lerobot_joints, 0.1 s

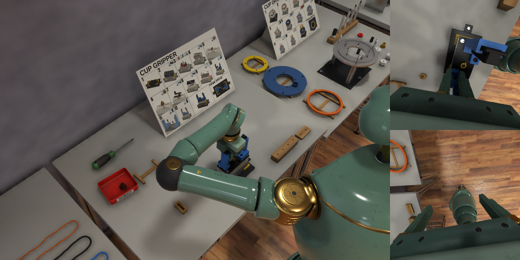R joints 143 84 -113 131 -119 129 -128, 330 -360 233, 0 0 -100, -77 -64 0, 110. L joints 107 66 -101 125 -122 102 -33, 402 288 115, 0 0 -100, -86 -51 -1, 17. Torso joints 305. Base. Camera -325 598 1184, 62 -17 -76, -26 -97 0
{"right_j1.pos": 143.0, "right_j2.pos": 83.9, "right_j3.pos": -113.0, "right_j4.pos": 131.0, "right_j5.pos": -118.8, "right_j6.pos": 129.4, "right_j7.pos": -128.4, "right_grip.pos": 100, "left_j1.pos": 106.5, "left_j2.pos": 66.2, "left_j3.pos": -101.5, "left_j4.pos": 124.6, "left_j5.pos": -121.9, "left_j6.pos": 102.4, "left_j7.pos": -33.1, "left_grip.pos": 16, "t1.pos": 304.6, "forward.pos": 0.0, "left.pos": 0.0, "turn_left.pos": 0.0}

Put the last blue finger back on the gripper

{"right_j1.pos": 143.0, "right_j2.pos": 83.9, "right_j3.pos": -112.9, "right_j4.pos": 131.0, "right_j5.pos": -118.8, "right_j6.pos": 129.4, "right_j7.pos": -128.4, "right_grip.pos": 100, "left_j1.pos": 106.4, "left_j2.pos": 66.3, "left_j3.pos": -101.6, "left_j4.pos": 124.8, "left_j5.pos": -122.0, "left_j6.pos": 102.3, "left_j7.pos": -33.0, "left_grip.pos": 29, "t1.pos": 304.4, "forward.pos": -0.1, "left.pos": 0.1, "turn_left.pos": 0.0}
